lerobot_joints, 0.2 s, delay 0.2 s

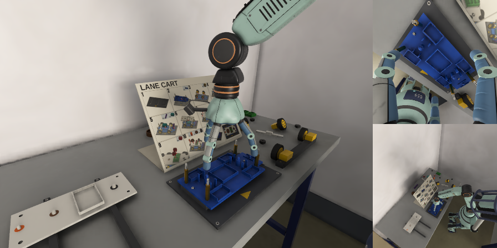R joints 1 9 112 0 49 97, 402 -4 111, -1 0 -100, -14 -99 0, 142, tips 0 -82 146, 72 42 146, -72 42 146. Torso joints 198. Base. Camera 282 426 360, 44 -82 -37, -88 -47 0
{"j1.pos": 0.7, "j2.pos": 8.9, "j3.pos": 112.2, "j4.pos": 0.3, "j5.pos": 49.2, "j6.pos": 97.4, "grip.pos": 100, "thumb_x.pos": 0.0, "thumb_y.pos": -81.9, "thumb_z.pos": 146.0, "index_x.pos": 72.3, "index_y.pos": 41.6, "index_z.pos": 145.6, "middle_x.pos": -71.9, "middle_y.pos": 41.6, "middle_z.pos": 145.6, "t1.pos": 197.9, "forward.pos": 0.0, "left.pos": 0.0, "turn_left.pos": 0.0}

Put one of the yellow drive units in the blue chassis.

{"j1.pos": 9.5, "j2.pos": 4.6, "j3.pos": 117.2, "j4.pos": 1.7, "j5.pos": 48.6, "j6.pos": 65.9, "grip.pos": 85, "thumb_x.pos": 0.0, "thumb_y.pos": -72.2, "thumb_z.pos": 146.0, "index_x.pos": 56.3, "index_y.pos": 32.1, "index_z.pos": 146.2, "middle_x.pos": -56.7, "middle_y.pos": 32.8, "middle_z.pos": 146.2, "t1.pos": 197.9, "forward.pos": 0.0, "left.pos": 0.0, "turn_left.pos": 0.0}
